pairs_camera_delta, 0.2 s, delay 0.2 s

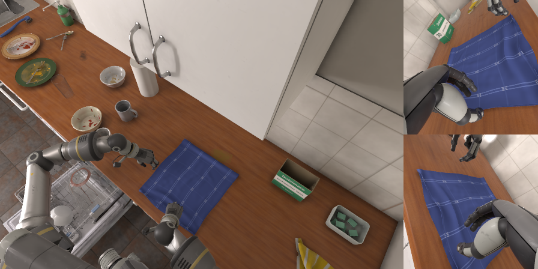R -118 329 1013, 2 51 86, 9 -86 51, 28, tips 13 18 105, 20 59 106, 5 60 105, -8 34 55, -18 33 50. L -239 143 1125, 1 51 86, -99 -11 8, 28, tips 12 -19 104, 20 -60 105, 5 -60 105, -8 -34 55, -18 -33 50. Camera 1125, -2 -51 -86

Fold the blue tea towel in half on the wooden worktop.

R: position x=-54 y=-47 z=+29 rotation rx=+0.1 ry=-8.3 rz=-13.8 thumb thumb_x=+0 thumb_y=+0 thumb_z=+0 index index_x=+0 index_y=+0 index_z=+0 middle middle_x=+0 middle_y=+0 middle_z=+0 ring ring_x=+0 ring_y=+0 ring_z=+0 little little_x=+1 little_y=+0 little_z=-1 | L: position x=+49 y=-53 z=+28 rotation rx=+0.2 ry=+5.5 rz=+8.3 grip=-1 thumb thumb_x=+0 thumb_y=+0 thumb_z=+0 middle middle_x=+0 middle_y=+0 middle_z=+0 little little_x=+0 little_y=+0 little_z=+0
